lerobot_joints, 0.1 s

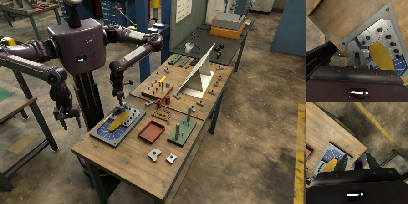R joints 125 45 -130 107 -70 19 -13, 477 -244 1081, 0 1 -100, -36 -93 -1, 59. L joints 89 34 -113 129 -72 -16 76, 297 109 940, 0 0 -100, 96 -28 0, 12. Torso joints 828. Base. Camera 1315 -316 1826, -64 43 -63, 57 82 -2
{"right_j1.pos": 125.1, "right_j2.pos": 45.1, "right_j3.pos": -129.6, "right_j4.pos": 106.6, "right_j5.pos": -70.1, "right_j6.pos": 19.2, "right_j7.pos": -12.7, "right_grip.pos": 54, "left_j1.pos": 88.5, "left_j2.pos": 34.2, "left_j3.pos": -113.0, "left_j4.pos": 128.8, "left_j5.pos": -71.8, "left_j6.pos": -15.9, "left_j7.pos": 76.1, "left_grip.pos": 11, "t1.pos": 827.5, "forward.pos": 0.0, "left.pos": 0.0, "turn_left.pos": 0.0}

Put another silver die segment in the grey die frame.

{"right_j1.pos": 125.2, "right_j2.pos": 45.2, "right_j3.pos": -129.6, "right_j4.pos": 106.8, "right_j5.pos": -70.1, "right_j6.pos": 19.2, "right_j7.pos": -12.6, "right_grip.pos": 54, "left_j1.pos": 88.0, "left_j2.pos": 34.0, "left_j3.pos": -113.3, "left_j4.pos": 128.2, "left_j5.pos": -71.6, "left_j6.pos": -16.2, "left_j7.pos": 76.3, "left_grip.pos": 0, "t1.pos": 827.8, "forward.pos": 0.0, "left.pos": 0.1, "turn_left.pos": 0.0}
